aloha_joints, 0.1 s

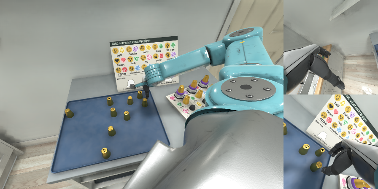R joints 74 87 -97 123 32 -70 102, 387 -464 914, -1 0 -100, 69 -73 0, 51, tips 15 14 125, 21 79 125, 4 80 126. L joints 124 26 -53 64 67 -115 31, 521 226 1426, 0 0 -100, -100 0 0, 96, tips 15 12 123, 21 -106 124, 4 -106 125. Torso joints 347. Base. Head -52 46. Camera 104 -63 1404, 43 -55 -72, -79 -62 0
[2.159, 0.447, -0.930, 1.124, 1.166, -2.013, 0.539, 1.00, 0.015, 0.012, 0.123, 0.021, -0.106, 0.124, 0.004, -0.106, 0.125, 1.286, 1.518, -1.694, 2.153, 0.566, -1.223, 1.774, 0.53, 0.015, 0.014, 0.125, 0.021, 0.079, 0.125, 0.004, 0.080, 0.126, 0.347, 0.000, 0.000, 0.000, -0.907, 0.803]

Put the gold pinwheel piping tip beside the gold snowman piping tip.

[2.158, 0.447, -0.930, 1.124, 1.167, -2.013, 0.539, 1.00, 0.015, 0.012, 0.123, 0.021, -0.106, 0.124, 0.004, -0.106, 0.125, 1.285, 1.429, -1.679, 2.084, 0.563, -1.149, 1.667, 0.53, 0.015, 0.014, 0.125, 0.021, 0.080, 0.125, 0.004, 0.080, 0.126, 0.347, 0.000, 0.000, 0.000, -0.907, 0.803]
